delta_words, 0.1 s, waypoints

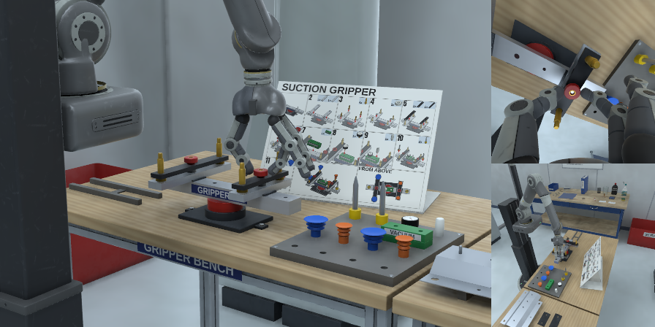R 31 416 1697, 4 100 -1, 97 -4 -22, 30, tips 0 -29 175, 30 99 175, 0 24 176, -30 99 175. Base. Camera 555, 0 24 97, 100 1 0

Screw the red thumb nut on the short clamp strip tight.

R down 5 near 1 tipaway 0 open 1t500499500i500501500m500499500r500500500 B500500500
